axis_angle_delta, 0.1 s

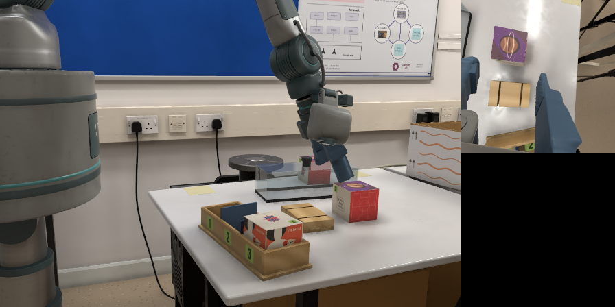R 640 -236 120, 40 -12 -91, -18 -98 5, 90. Camera 184 -911 318, 30 93 -20, 95 -31 0

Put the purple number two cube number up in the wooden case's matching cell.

position: 2.5 1.4 -0.8; rotation: 0.14 -0.73 0.66 9.8
